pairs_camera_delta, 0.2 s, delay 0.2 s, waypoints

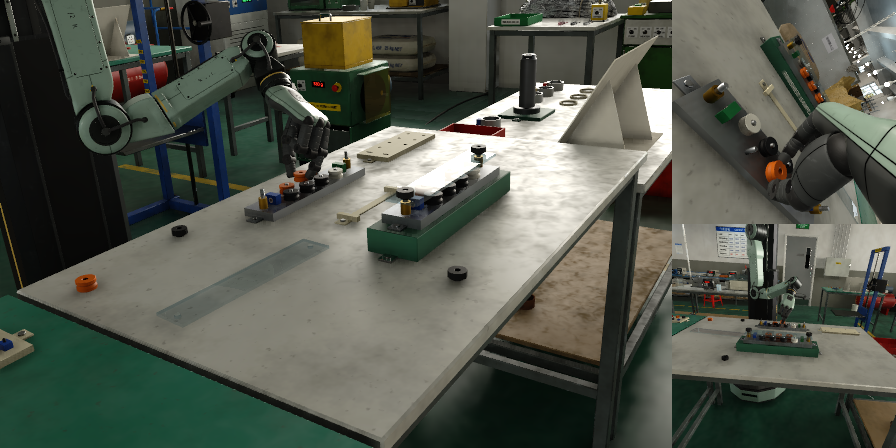R -67 -107 1327, -10 99 6, 82 12 -57, 13, tips 19 32 149, 21 75 150, 8 54 75, -13 52 68. Base. Camera 435, -6 -93 -37

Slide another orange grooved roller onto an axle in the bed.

position x=+0 y=+10 z=+4 grip=-13 thumb thumb_x=+2 thumb_y=+11 thumb_z=-2 index index_x=+1 index_y=-9 index_z=-3 middle middle_x=+0 middle_y=+0 middle_z=+0 ring ring_x=+0 ring_y=+0 ring_z=+0 | base forward=+1 left=+0 turn_left=+0.0
